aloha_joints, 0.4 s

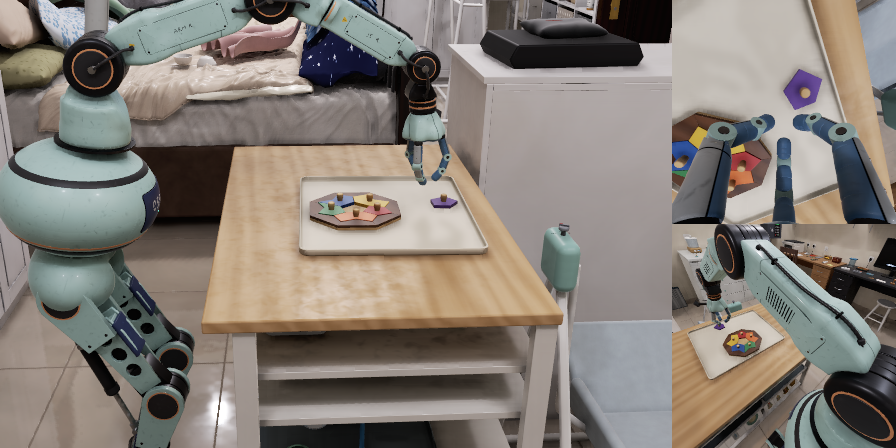R joints -3 56 57 0 54 61, 667 34 79, 9 1 -100, 53 -84 4, 25, tips 0 -21 147, 18 10 147, -18 10 147. Torso joints 275. Base. Camera 368 -1632 661, 5 92 -39, 100 -5 1
[-0.048, 0.977, 0.989, -0.005, 0.944, 1.056, 0.18, 0.000, -0.021, 0.147, 0.018, 0.010, 0.147, -0.018, 0.010, 0.147, 0.275, 0.000, 0.000, 0.000]

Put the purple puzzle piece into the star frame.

[-0.055, 1.060, 0.829, -0.009, 1.014, 1.055, 0.18, 0.000, -0.021, 0.147, 0.018, 0.010, 0.147, -0.018, 0.010, 0.147, 0.275, 0.000, 0.000, 0.000]
